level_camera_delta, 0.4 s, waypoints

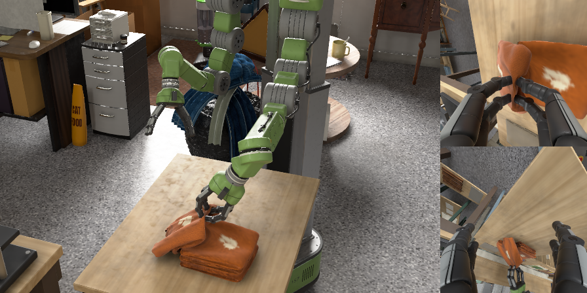R -163 864 1576, 0 84 -55, 92 21 32, 126, tips 18 -74 147, 18 74 147, -18 74 147, -18 -74 147. L -27 881 1153, -47 87 16, 81 50 -32, 0, tips 18 7 145, 18 -8 145, -18 -9 146, -18 7 145. Base. Camera 1024, 0 50 86, 100 -1 0

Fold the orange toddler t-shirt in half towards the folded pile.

R500500500t500500500i500500500m500500500r500500500 L526521489501500504500t500478487i500531480m500535476r500467478 B500500500
